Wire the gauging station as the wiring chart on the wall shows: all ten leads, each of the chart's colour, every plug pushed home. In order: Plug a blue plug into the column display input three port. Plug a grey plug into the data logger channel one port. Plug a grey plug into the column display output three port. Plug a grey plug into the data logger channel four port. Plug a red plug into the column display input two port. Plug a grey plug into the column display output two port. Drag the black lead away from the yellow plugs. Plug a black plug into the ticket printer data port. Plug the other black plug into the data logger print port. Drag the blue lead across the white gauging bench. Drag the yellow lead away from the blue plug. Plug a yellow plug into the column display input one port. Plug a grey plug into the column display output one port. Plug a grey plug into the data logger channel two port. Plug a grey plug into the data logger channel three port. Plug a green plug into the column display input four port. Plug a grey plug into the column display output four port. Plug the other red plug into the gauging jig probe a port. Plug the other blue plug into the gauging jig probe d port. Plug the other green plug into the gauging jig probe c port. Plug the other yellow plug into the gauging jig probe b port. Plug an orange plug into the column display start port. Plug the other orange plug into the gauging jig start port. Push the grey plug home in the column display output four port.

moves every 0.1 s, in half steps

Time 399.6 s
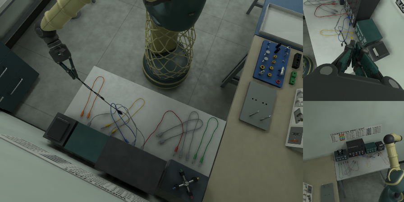C571 R405714362537571440415500448003e482609423

hold
hold
hold
hold
hold
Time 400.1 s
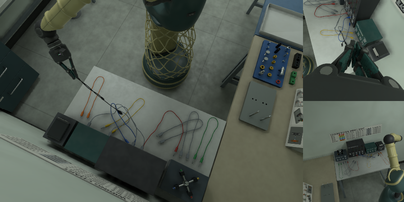C571 R405714362537571440415500448003e482609423

R488494505
R475492507500502500500
R468492509500504500500
R469492507
R470492508499504502500
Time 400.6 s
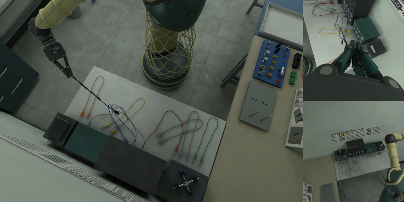C571 R398713363536571439414500449003e478609424

R470492508
R470492508500504500500e484506499
R470490510500504500500
R470492508
R470492508500502500500
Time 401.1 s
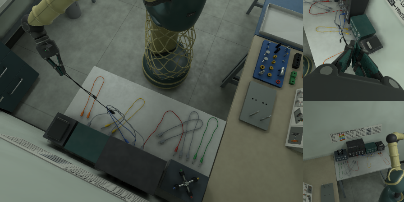C571 R390711365534571438412500452003e473610425

R470492510500504500500
R470492510e484506499
R472492508499504502500
R477494506
R479492506500502500500
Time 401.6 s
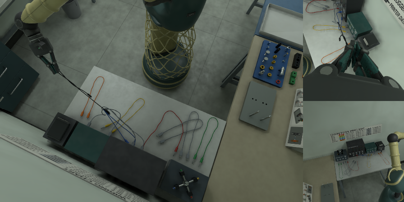C571 R382709366532571437411500454003e468611425

R481492507500502500500
R488494505
hold
hold
R501498502
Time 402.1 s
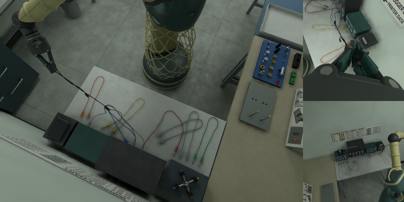C571 R380709367531571437411500455003e466612426

hold
hold
hold
hold
hold
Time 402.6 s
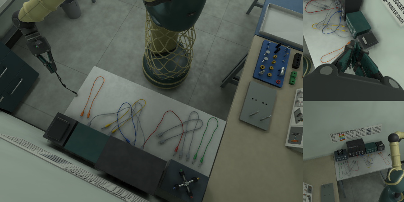C571 R380709367531571437411500455003e466612426

hold
hold
hold
hold
hold
